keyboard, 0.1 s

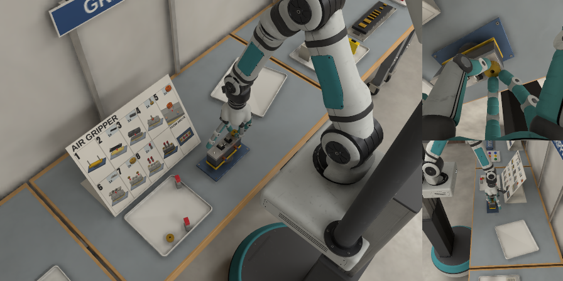R 90 1101 828, 1 100 1, 84 0 -54, 19, tips 0 -18 147, 112 -37 129, 11 14 147, -9 14 147, -112 -36 129. Base. Camera 1217, 0 81 58, 100 -1 0

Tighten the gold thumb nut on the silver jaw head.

> r2 x10 ring -1 -1 -1
